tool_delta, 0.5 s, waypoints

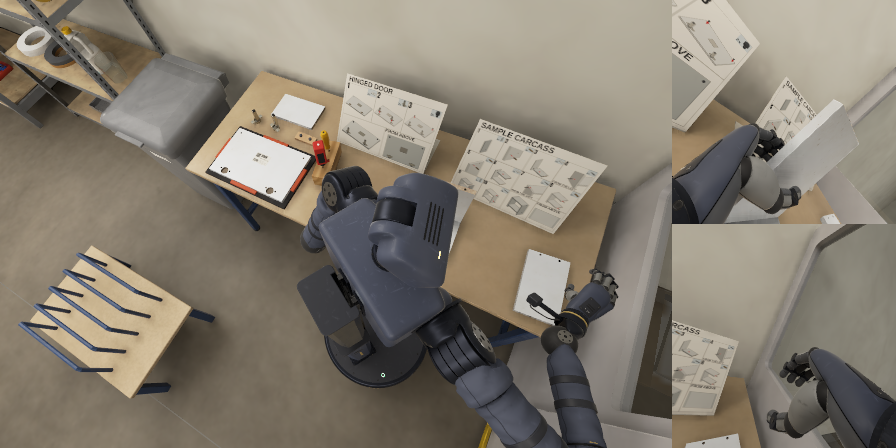R 554 968 226, 37 74 56, 69 -62 37, 49, tips 15 15 124, 21 79 125, 4 79 125, -12 80 121, -28 81 109. L 254 1157 592, 91 1 -42, -41 15 -90, 49, tips 15 -15 124, 21 -79 125, 3 -79 125, -12 -79 122, -28 -82 109. Base. Camera 1282, -10 91 40, 99 11 0

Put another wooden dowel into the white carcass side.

R500500500t500500500m499500500l500500500 L503495434500497502501t500500500i500500500r500500500l500500500 B500500500
